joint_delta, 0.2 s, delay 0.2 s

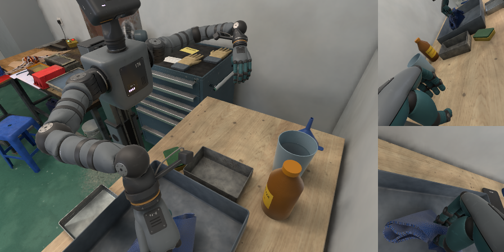R joints 94 51 -83 63 -111 78 -137, 573 -373 126, -12 8 -99, 86 -49 -14, 10, tips 8 24 125, 21 47 125, 2 50 126, -13 48 122, -28 88 110. L joints 76 84 -61 94 126 -72 -51, 419 300 173, 10 -18 -98, -50 84 -21, 36, tips 15 -21 124, 21 -73 126, 4 -72 126, -13 -73 121, -28 -75 109. Torso joints 739. Camera 741 -482 628, -46 60 -65, 82 57 -6

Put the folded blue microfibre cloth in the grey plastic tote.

R467523502553563561524490t511542483i497482490m504487493r501495498l501501500 L500500500500500500500501t500501500i500500500m500500500r500500501l500501500
